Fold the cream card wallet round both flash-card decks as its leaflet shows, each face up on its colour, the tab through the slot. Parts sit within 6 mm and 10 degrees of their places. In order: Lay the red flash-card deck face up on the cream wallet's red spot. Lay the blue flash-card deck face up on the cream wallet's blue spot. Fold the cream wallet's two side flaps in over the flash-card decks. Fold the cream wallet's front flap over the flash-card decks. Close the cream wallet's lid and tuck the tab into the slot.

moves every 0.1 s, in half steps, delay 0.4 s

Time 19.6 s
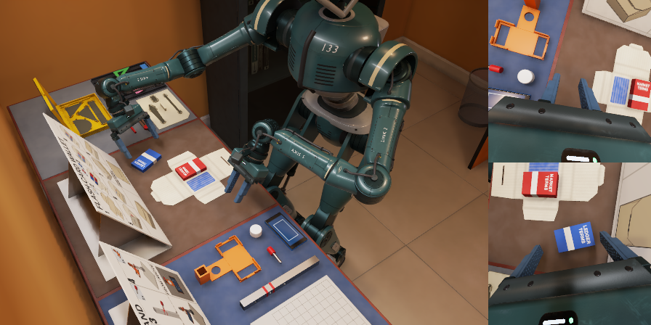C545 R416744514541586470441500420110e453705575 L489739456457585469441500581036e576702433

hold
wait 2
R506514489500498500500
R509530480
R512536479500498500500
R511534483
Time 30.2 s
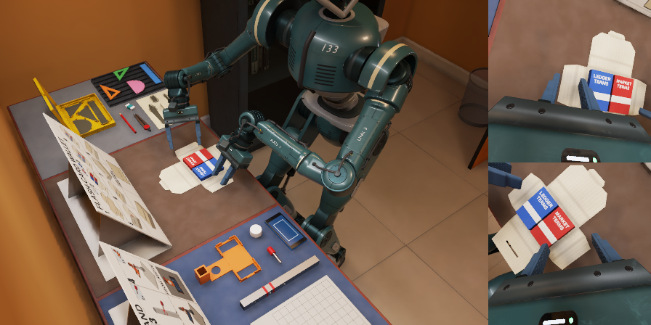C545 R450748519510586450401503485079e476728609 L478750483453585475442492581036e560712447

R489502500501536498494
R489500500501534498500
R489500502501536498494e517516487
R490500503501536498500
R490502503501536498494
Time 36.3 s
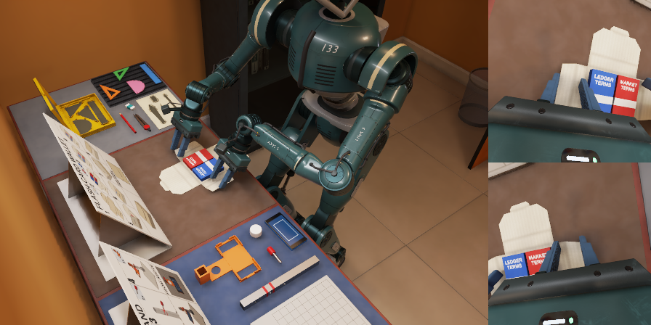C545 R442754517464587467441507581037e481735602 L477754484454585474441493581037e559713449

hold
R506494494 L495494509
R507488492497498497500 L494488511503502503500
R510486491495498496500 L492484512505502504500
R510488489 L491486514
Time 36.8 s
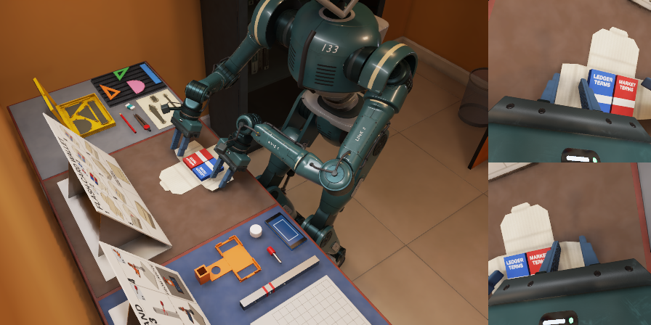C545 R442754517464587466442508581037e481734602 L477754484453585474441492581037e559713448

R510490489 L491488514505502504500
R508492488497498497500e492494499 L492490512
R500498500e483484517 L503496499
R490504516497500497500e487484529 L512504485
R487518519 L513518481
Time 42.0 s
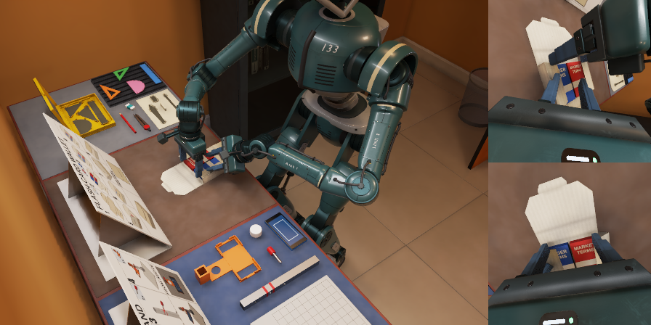C545 R456752498494600496440499580082e462718571 L469747499424558529492447584036e575717442

L524472509489514502500
L527492520480522503495
L527506527475526506500
L528512527475526506496
R501504498496500499500 L530512528475528506500
R504506495495500496500e495496509 L530512528475528506497
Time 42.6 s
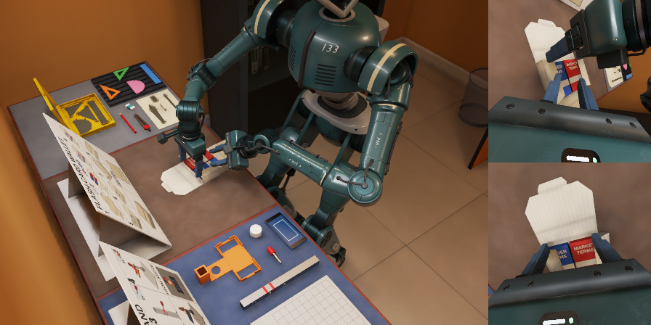C545 R456752498494600496440500580081e462718571 L473742500425559530495450587032e576714440

R504506495e492490506 L530510528475528506500
R505504493499500497494e492490504 L530510528475526506496
R505504493498500499500 L530512528475526506500
R504504495 L530512530475528506496
L530512528475528504500
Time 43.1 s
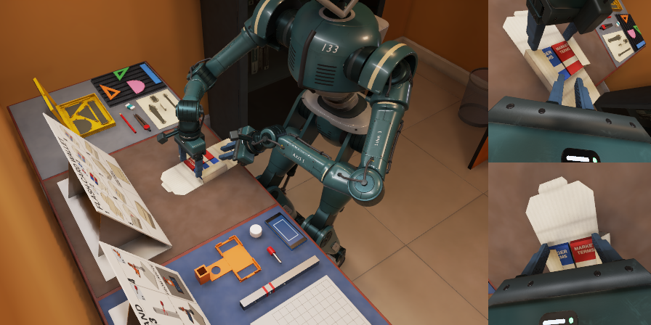C545 R456752497496600494440502580081e461717572 L481745507430563534520472594021e576710437

L530510528475526504497
L528512527475526506500
L528512527475528506500
L530512528475528506500e482494504
L531510526475526506490e481494506
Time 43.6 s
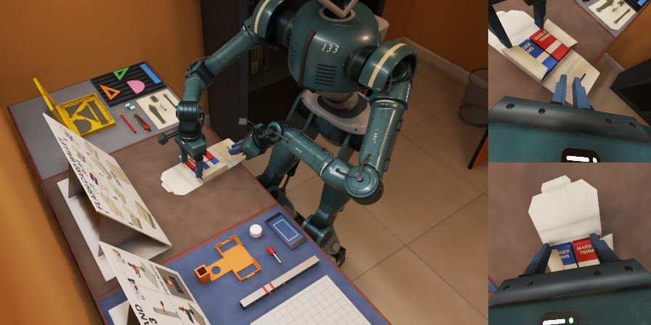C545 R457752496496600494440503580075e460716572 L489747514435567535543495590013e573707436

L531510526475526504500
L527512525475526504500e466478507
L520520520479522505500e466476507
L512528513483516505500e476488508
L503536503490508505500
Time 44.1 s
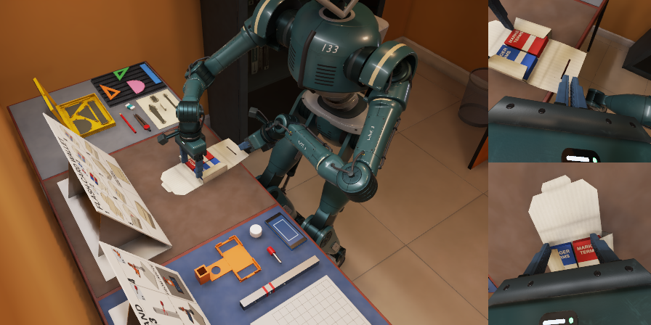C545 R457752496496600494440503580076e460716572 L497750521439572534563518575001e568704437

L496540494494502504500
L496528494
hold
hold
L500500500
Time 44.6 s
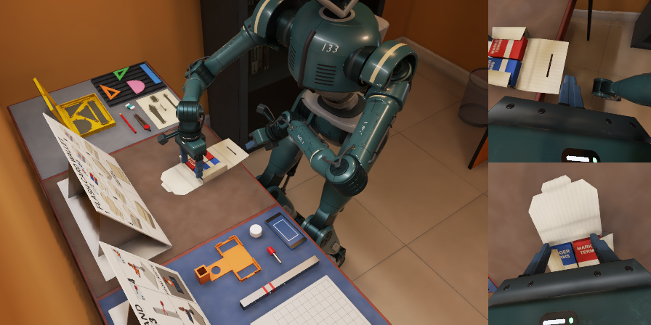C545 R457752496496600493440503580076e460716572 L502757525441574531573533559000e563703439

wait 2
L501472503501486503500
L500444506504472506500
L493436508506466508500
L479448505504466508514
L457468502504466508508
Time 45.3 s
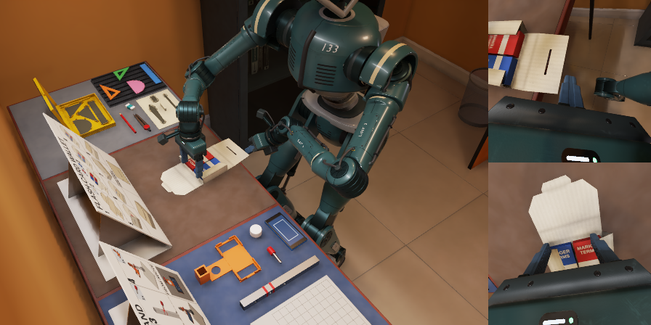C545 R457752496496600493440503580075e460716572 L501759525440574530572534560000e563703440

L435486498504464508512
L423498496504464506500
L418500496506466508509
L420500497506466508500
L421500495504466508505e469522557
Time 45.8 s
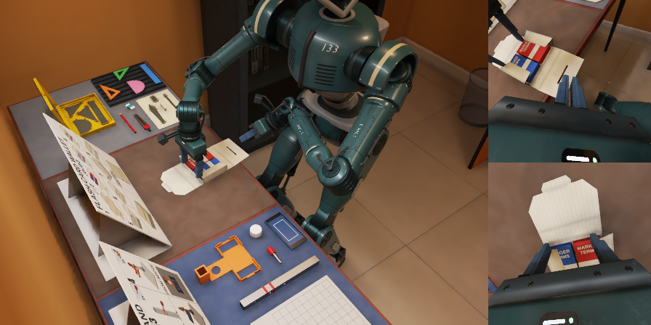C545 R457752496496600493440503580075e460716572 L495747526428569513549535580006e559708446

L421502495504466508500
L423502496504466508506
L423500496506466508500
L427500495506468508500
L455502496502480505500
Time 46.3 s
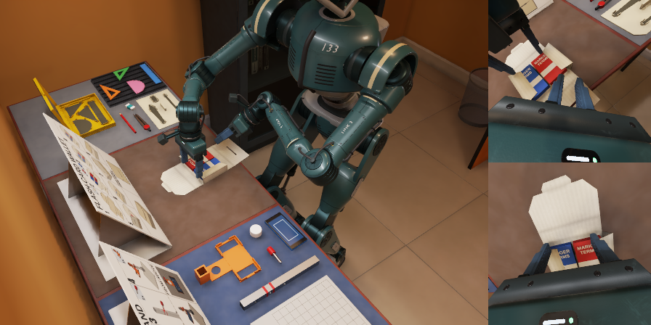C545 R457752496496600493440503580076e460716572 L472747525423563490516533593022e548715462

L484500498
hold
hold
L500500500500500500500
hold
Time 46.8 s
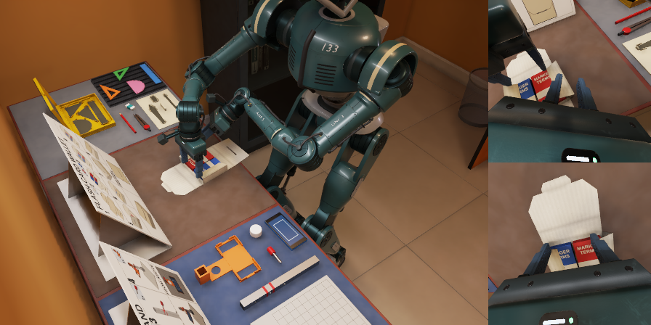C545 R457752496496600493440503580076e460716572 L458747524424560475494531595028e541716474

hold
L496514494
L491524490
L493526491
L499518497
R501498498509500505500e492488487
R502496501515498512507e485474478 L500504500
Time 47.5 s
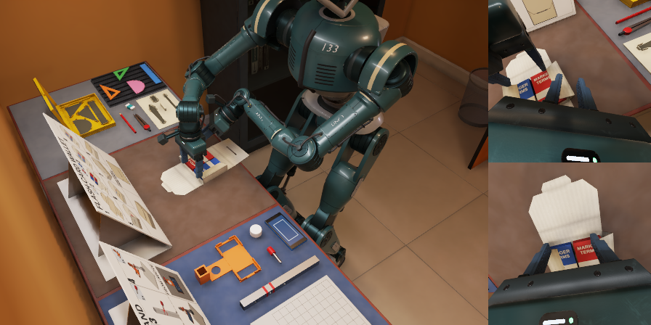C545 R457752496496600493440503580076e460716572 L457748523424560475494531595028e541716474

R499496502511496510500
R498500506505494504500e489482500
L504500495
L505500491
L509500486
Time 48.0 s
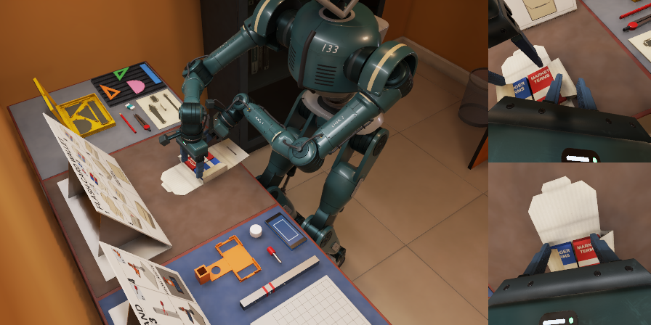C545 R457751496491600499440495580080e459713570 L457751523424560475494531595028e542717474

L512502485
L512504483
L512508483
hold
hold
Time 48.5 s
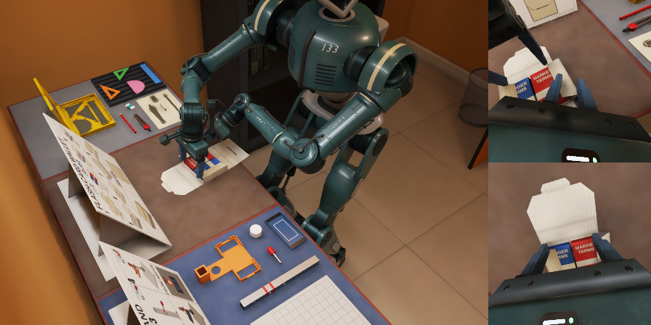C545 R456751497490600500438494578083e457711570 L458750522423559476494530595029e543717473

hold
hold
hold
hold
hold
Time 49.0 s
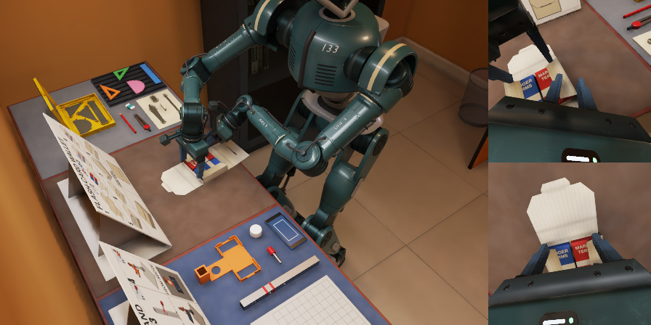C545 R456751497490600500438494578082e457711570 L460751520423560476494530595028e544717470

L503502497
L506500494
hold
hold
L497500503
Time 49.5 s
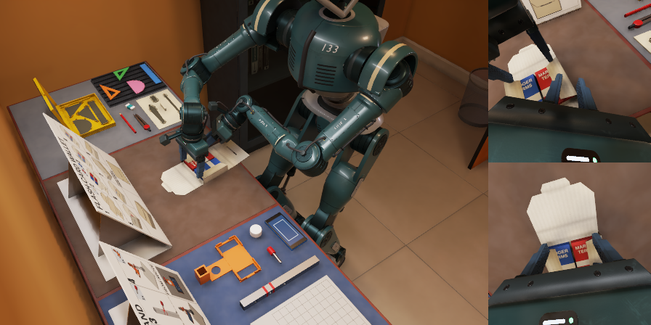C545 R456751497490600500438494578083e457711570 L460751519424560476494531595028e544717470

L494500504
R501506503496500494500
R501508503491502490500
R501508503492502493500
L501498503
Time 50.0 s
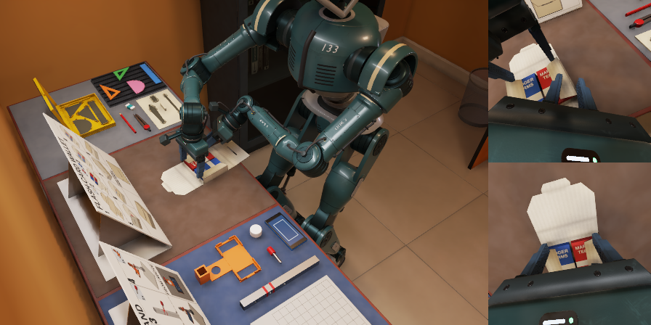C545 R456751497490600500438494578082e457711570 L460751519424560475494531595028e544717470

L506480508
L514466515499506497495
L529472515498518495500
L545492510498530493492
L557504508498536493500
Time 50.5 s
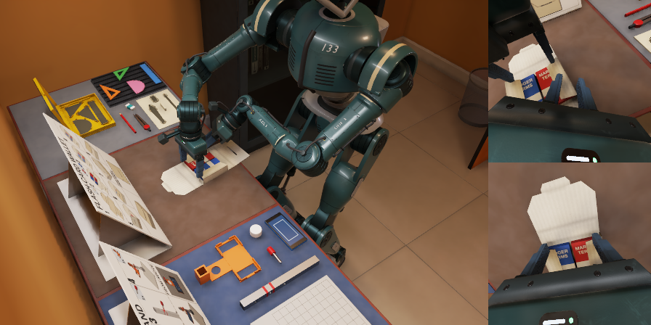C545 R456751497494600495439500579083e457712573 L460750520424560475494531595028e544717470

L559506506496536492496
L557506506496536492500
L559506506497538490495
L561506507497536490500
L561506507497536490500
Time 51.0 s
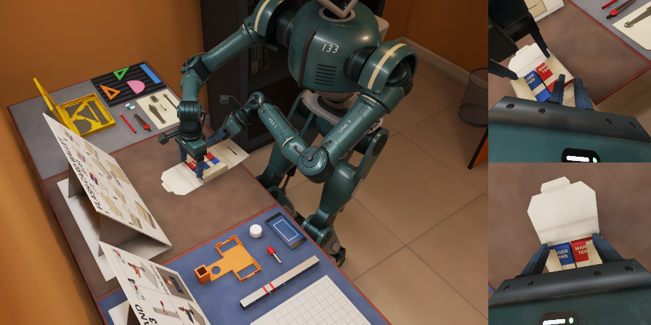C545 R456751497494600496439500579083e457712573 L471746523423563491516533593015e547714462

L559506506496536492500
L561506507496538492490e529474460
L561508507497536490500e528474463
L558508504497534490500e525470466
L546518502496530494500e520476475
